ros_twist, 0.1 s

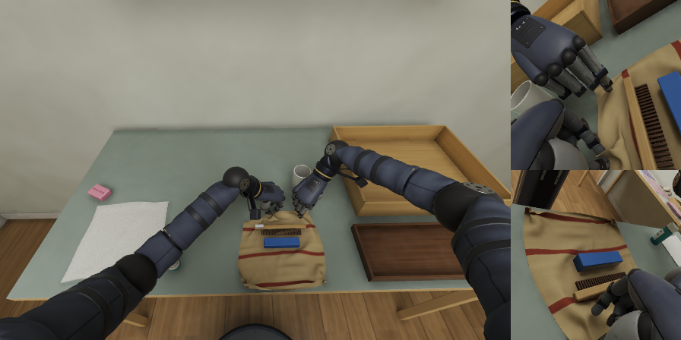R 507 -169 34, -1 2 -100, -66 75 2, 20, tips 15 23 124, 15 71 125, 7 44 74, -10 40 66, -22 39 60. L 513 -56 25, 1 -2 -100, -33 95 -2, 0, tips 16 -39 123, 18 -54 124, 7 -45 63, -10 -43 56, -22 -42 51. Base. Head 0 49. Camera 128 0 674, 66 0 -75, 0 -100 0

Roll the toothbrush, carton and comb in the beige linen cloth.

right_twist: {linear: {x: 0.005, y: 0.003, z: -0.005}, angular: {x: -0.04, y: 0.00, z: -0.08}}
right_gripper: {position: 0.020}
right_thumb: {thumb_x: 0.000, thumb_y: 0.000, thumb_z: 0.000}
right_index: {index_x: 0.000, index_y: 0.000, index_z: 0.000}
right_middle: {middle_x: 0.000, middle_y: 0.000, middle_z: 0.000}
right_ring: {ring_x: 0.000, ring_y: 0.000, ring_z: 0.000}
right_little: {little_x: 0.000, little_y: 0.000, little_z: 0.000}
left_twist: {linear: {x: 0.000, y: 0.000, z: 0.000}, angular: {x: 0.00, y: 0.00, z: 0.00}}
left_gripper: {position: 0.000}
left_thumb: {thumb_x: 0.000, thumb_y: 0.000, thumb_z: 0.000}
left_index: {index_x: 0.000, index_y: 0.000, index_z: 0.000}
left_middle: {middle_x: 0.000, middle_y: 0.000, middle_z: 0.000}
left_ring: {ring_x: 0.000, ring_y: 0.000, ring_z: 0.000}
left_little: {little_x: 0.000, little_y: 0.000, little_z: 0.000}
cmd_vel: {linear: {x: 0.000, y: 0.000}, angular: {z: 0.00}}
head: {pan: 0.00, tilt: 0.00}
